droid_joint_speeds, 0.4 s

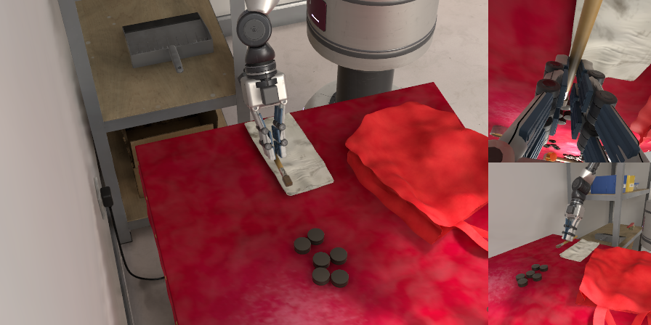R joints -42 53 94 61 25 -104, 409 470 81, -1 49 -87, -100 -4 -1, 10. Torso joints 15. Camera 722 1575 1233, -15 -68 -72, -96 26 -4

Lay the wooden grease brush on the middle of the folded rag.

[0.08, -0.11, 0.48, 0.61, -0.03, -0.87, 1.00, 0.000]
